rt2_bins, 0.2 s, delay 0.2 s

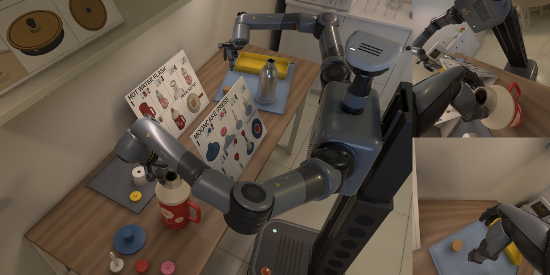R 550 -493 196, 0 0 -100, 47 -88 0, 76, tips 16 1 123, 28 93 125, 6 93 125, -13 40 67. L 521 270 236, 1 0 -100, 54 84 0, 42, tips 12 -16 123, 26 -74 124, 6 -75 123, -13 -42 57. Base. Camera 213 836 1055, 23 -67 -71, -95 -33 0

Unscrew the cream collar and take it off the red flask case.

0 128 128 128 128 128 128 54 128 128 128 128 128 128 128 128 128 128 128 128 128 128 127 129 128 209 182 128 128 128 128 128 128 128 128 128 128 128 128 128 128 128
